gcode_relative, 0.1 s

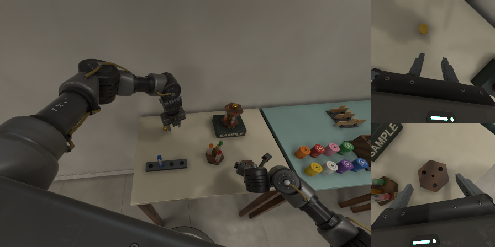R 479 -185 57, 55 -14 -83, -24 -97 0, 105. L 608 208 87, 13 4 -99, 60 -80 5, 42. Base. Head 15 51. Camera 123 19 756, 61 16 -78, 25 -97 0

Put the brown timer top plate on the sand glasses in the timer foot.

T2 G91 G1 X6.0 Y14.3 Z-6.6 A-0.5 B1.5 C2.7 S42.1
